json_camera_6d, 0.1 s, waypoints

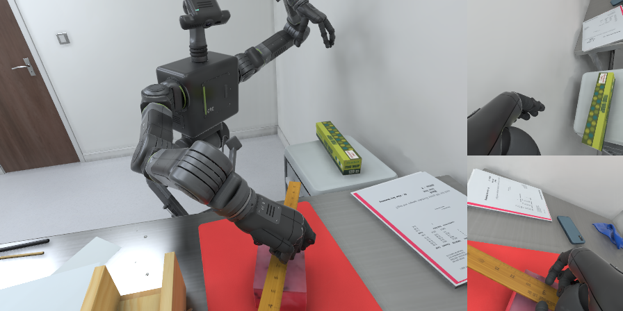R 88 166 511, 16 76 63, 96 4 -29, 14, tips 18 27 106, 18 66 108, 6 45 65, -10 42 57, -22 41 52. L 291 -408 1037, 11 86 50, -77 -24 59, 96, tips 15 12 123, 21 -106 124, 4 -106 125, -13 -107 122, -28 -104 102. Camera 560, -11 -86 -50
{"right": {"position": [0.088, 0.166, 0.511], "rotation": [0.242, -0.652, 0.719, 0.958, 0.040, -0.285], "gripper": 0.014, "thumb": [0.018, 0.027, 0.106], "index": [0.018, 0.066, 0.108], "middle": [0.006, 0.045, 0.065], "ring": [-0.010, 0.042, 0.057], "little": [-0.022, 0.041, 0.052]}, "left": {"position": [0.291, -0.408, 1.037], "rotation": [-0.630, 0.451, -0.633, -0.768, -0.242, 0.592], "gripper": 0.096, "thumb": [0.015, 0.012, 0.123], "index": [0.021, -0.106, 0.124], "middle": [0.004, -0.106, 0.125], "ring": [-0.013, -0.107, 0.122], "little": [-0.028, -0.104, 0.102]}}

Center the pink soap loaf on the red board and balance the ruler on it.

{"right": {"position": [0.086, 0.171, 0.506], "rotation": [0.247, -0.648, 0.721, 0.956, 0.040, -0.292], "gripper": 0.000, "thumb": [0.017, 0.028, 0.105], "index": [0.018, 0.061, 0.106], "middle": [0.006, 0.045, 0.065], "ring": [-0.011, 0.043, 0.057], "little": [-0.021, 0.041, 0.052]}, "left": {"position": [0.291, -0.408, 1.037], "rotation": [-0.630, 0.451, -0.633, -0.768, -0.241, 0.593], "gripper": 0.096, "thumb": [0.015, 0.012, 0.123], "index": [0.021, -0.106, 0.124], "middle": [0.004, -0.106, 0.125], "ring": [-0.013, -0.107, 0.122], "little": [-0.028, -0.104, 0.102]}}
